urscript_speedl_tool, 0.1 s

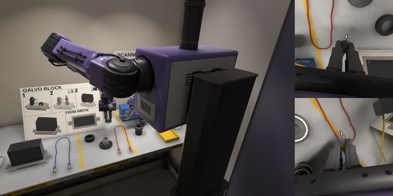R -97 539 920, -46 85 -26, -88 -46 4, 12. L -206 533 857, 0 100 0, -97 0 -22, 13. Base. Camera 627, 2 41 91, 100 -5 0

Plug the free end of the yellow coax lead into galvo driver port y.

speedl(in_tool([-0.025, 0.040, -0.055, -0.01, -0.06, 0.17]), a=5) # right
rq_move(255) # right
speedl(in_tool([-0.029, -0.005, -0.040, 0.00, -0.06, -0.22]), a=5) # left
rq_move(254) # left
set_base([0.000, 0.000, 0.00])
